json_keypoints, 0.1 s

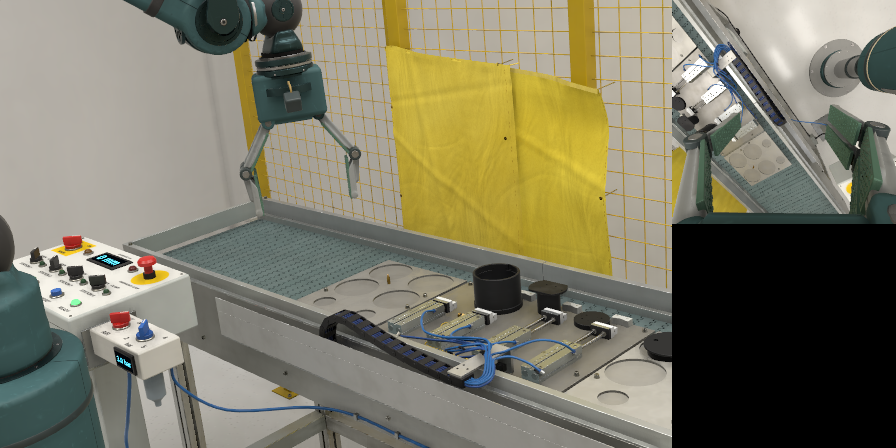R 231 -482 322, -4 -4 -100, -16 99 -3, 141. Camera -1254 -676 753, 95 10 -31, 6 -99 -12
{"arm": {"points": [235.8, -478.1, 441.6, 243.8, -561.6, 324.0, 218.2, -403.0, 319.5]}}

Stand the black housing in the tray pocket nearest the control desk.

{"arm": {"points": [268.5, -503.9, 422.2, 284.6, -586.8, 306.8, 237.3, -438.8, 298.8]}}
